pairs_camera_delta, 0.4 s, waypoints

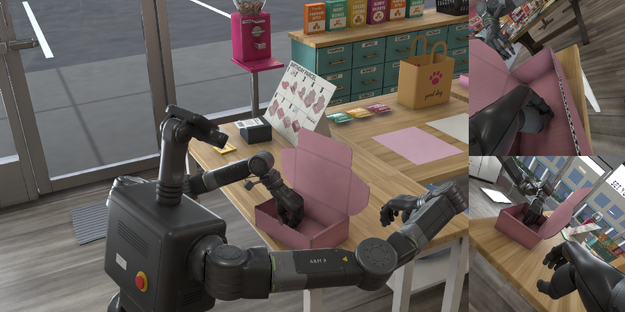R 451 205 1506, -11 77 62, -58 -56 59, 32, tips 15 23 125, 21 70 125, 4 70 125, -12 71 121, -27 72 109. L 173 225 1678, 7 90 44, -80 -21 55, 0, tips 12 -47 122, 21 -48 125, 3 -49 124, -12 -51 122, -28 -53 109. Base. Camera 1738, -5 -89 -45

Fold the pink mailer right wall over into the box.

R: position x=+8 y=-4 z=+12 rotation rx=+0.5 ry=+0.0 rz=+0.0 thumb thumb_x=+0 thumb_y=+0 thumb_z=+0 index index_x=+0 index_y=+0 index_z=+0 middle middle_x=+0 middle_y=+0 middle_z=+0 ring ring_x=+0 ring_y=+0 ring_z=+0 little little_x=+0 little_y=-1 little_z=+0 | L: position x=-1 y=+12 z=+8 rotation rx=+0.5 ry=-0.4 rz=+0.7 thumb thumb_x=+7 thumb_y=-26 thumb_z=-15 index index_x=-2 index_y=+16 index_z=-8 middle middle_x=+2 middle_y=+8 middle_z=-4 ring ring_x=+0 ring_y=-1 ring_z=+0 little little_x=+0 little_y=+0 little_z=+0 | base forward=+0 left=+0 turn_left=+0.0
